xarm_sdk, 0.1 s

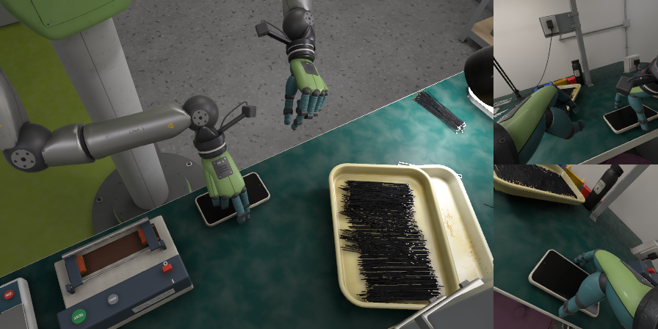R 490 44 16, 1 0 -100, 97 -24 1, 95, tips 15 -8 124, 24 102 125, 6 102 125, -10 40 66, -21 39 60. L 478 231 131, 26 -55 -80, -88 21 -43, 6, tips 15 -32 124, 16 -61 125, 6 -44 74, -10 -40 66, -21 -39 60. Camera 796 -202 783, -39 37 -85, 66 75 2
right.set_servo_cartesian([489.8, 44.4, 16.1, 179.7, -0.1, 76.3])
right.set_gripper_position(845)
right.move_thumb(14.7, -8.3, 124.2)
right.move_index(23.7, 102.2, 125.3)
right.move_middle(6.4, 102.2, 125.0)
right.move_ring(-9.8, 40.2, 65.9)
right.move_little(-21.3, 39.3, 59.5)
left.set_servo_cartesian([477.8, 231.0, 131.4, -151.7, -25.2, -116.1])
left.set_gripper_position(50)
left.move_thumb(15.2, -31.8, 124.4)
left.move_index(15.9, -61.5, 125.4)
left.move_middle(6.4, -43.6, 74.4)
left.move_ring(-9.7, -40.4, 65.7)
left.move_little(-21.5, -38.8, 59.5)

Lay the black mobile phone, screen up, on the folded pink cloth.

right.set_servo_cartesian([489.8, 44.4, 19.1, 179.7, -0.1, 76.3])
right.set_gripper_position(848)
right.move_thumb(14.8, -8.3, 124.3)
right.move_index(23.6, 102.2, 125.3)
right.move_middle(6.3, 102.4, 125.0)
right.move_ring(-9.8, 40.2, 65.3)
right.move_little(-20.8, 39.3, 59.9)
left.set_servo_cartesian([477.9, 231.1, 131.5, -151.7, -25.2, -116.1])
left.set_gripper_position(53)
left.move_thumb(14.4, -31.7, 123.8)
left.move_index(15.1, -61.4, 124.7)
left.move_middle(6.4, -43.4, 73.8)
left.move_ring(-9.7, -40.4, 65.5)
left.move_little(-21.3, -38.8, 59.5)
